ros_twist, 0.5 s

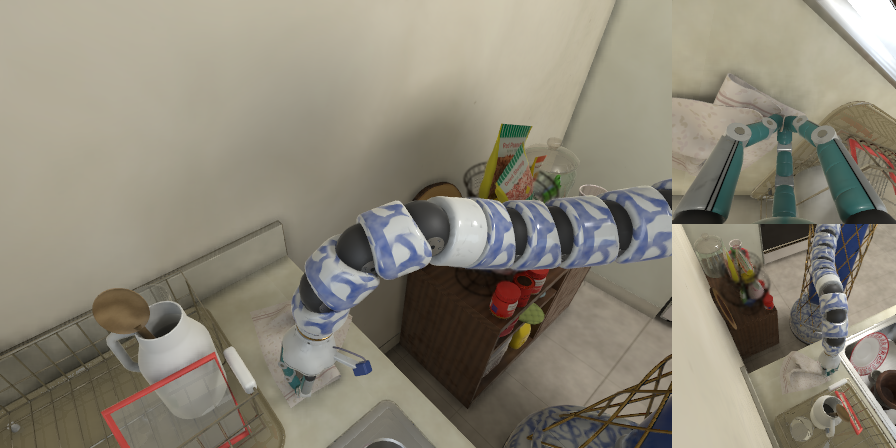R 860 129 940, 22 9 -97, 68 70 22, 0, tips 0 -10 148, 5 4 148, -5 4 148. Camera 733 441 1573, 12 -76 -64, -99 -12 -4

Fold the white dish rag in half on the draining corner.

twist: {linear: {x: 0.006, y: 0.008, z: -0.003}, angular: {x: 0.00, y: 0.00, z: 0.00}}
gripper: {position: 0.043}
thumb: {thumb_x: 0.000, thumb_y: 0.000, thumb_z: 0.000}
index: {index_x: 0.000, index_y: 0.000, index_z: 0.000}
middle: {middle_x: 0.000, middle_y: 0.000, middle_z: 0.000}
